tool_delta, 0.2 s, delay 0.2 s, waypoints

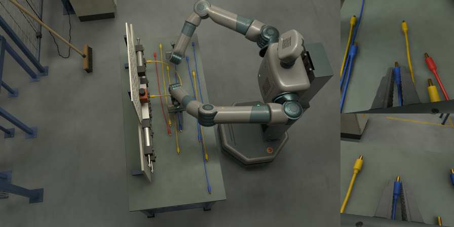R -40 1848 1246, -5 70 71, 100 0 7, 14. L -5 1848 658, 10 70 -70, -99 0 -14, 15. Base. Camera 2715, -4 93 38, 100 4 0

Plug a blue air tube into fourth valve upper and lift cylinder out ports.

R533497439518495488486 L535501440483497513486
